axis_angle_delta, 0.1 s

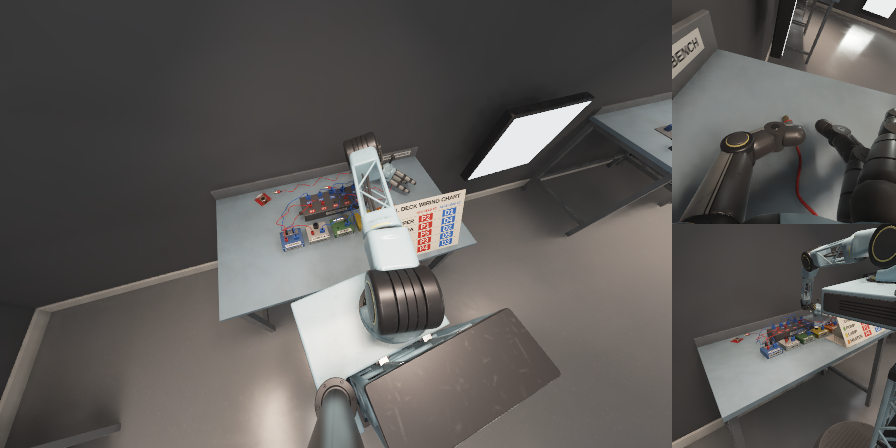R 746 -577 885, -14 -85 -50, -98 5 19, 18, tips 0 13 154, 30 126 156, 0 54 178, -30 126 155. Camera 4 176 1892, 49 -21 -85, -40 -92 0

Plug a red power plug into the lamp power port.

gripper: 2.3; thumb: 0.0 -0.5 0.4; index: 0.0 -0.1 0.1; middle: 0.0 0.0 0.0; ring: 0.0 0.0 0.0
